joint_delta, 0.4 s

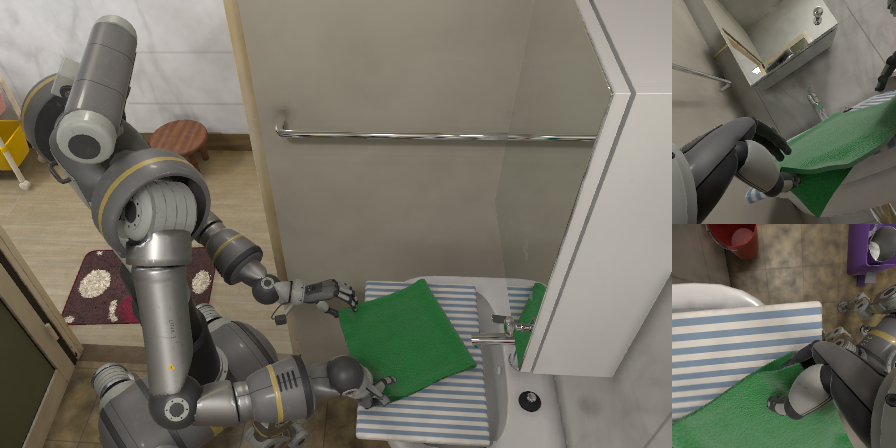R joints -35 31 33 100 -125 61 -22, 296 -520 892, 89 -2 -46, -46 8 -88, 23, tips 13 21 105, 17 57 105, 4 56 104, -10 57 102, -23 58 92. L joints 25 -8 -91 65 114 40 -65, 359 -312 894, 41 -56 -72, -66 37 -65, 23, tips 13 -21 104, 17 -58 105, 3 -57 105, -11 -57 102, -23 -58 92. Torso joints 379. Camera -150 -969 2064, 42 55 -72, 76 -64 -5

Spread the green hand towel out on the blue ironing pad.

R431468548560518507486503t500500500i500500500m500507501r500500500l500500500 L481570503651557538394499t500500500i500501500m500500500r500500500l500500500
